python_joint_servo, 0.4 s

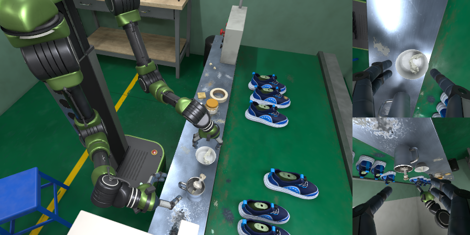R joints 47 -8 120 -128 73 12, 460 -345 937, 47 67 -57, -82 58 0, 79, tips 0 -49 145, 12 48 147, -12 48 146. L joints -37 20 88 -27 -77 -139, 552 -76 851, 0 0 -100, 100 9 0, 79, tips 0 48 146, 12 -48 147, -12 -48 147. Torso joints 606. Camera 573 -612 1680, -19 61 -77, 96 29 -1
right.servo_j([0.823, -0.141, 2.100, -2.241, 1.268, 0.209])
right.gripper.move(0.079)
right.move_thumb(0.000, -0.049, 0.145)
right.move_index(0.012, 0.048, 0.147)
right.move_middle(-0.012, 0.048, 0.146)
left.servo_j([-0.649, 0.347, 1.531, -0.465, -1.347, -2.421])
left.gripper.move(0.079)
left.move_thumb(0.000, 0.048, 0.146)
left.move_index(0.012, -0.048, 0.147)
left.move_middle(-0.012, -0.048, 0.147)
torso.move(0.606)

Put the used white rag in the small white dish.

right.gripper.move(0.080)
right.move_thumb(0.000, -0.048, 0.145)
left.servo_j([-0.629, 0.289, 1.705, -0.446, -1.446, -2.491])
left.move_thumb(0.000, 0.049, 0.146)
left.move_middle(-0.012, -0.047, 0.147)
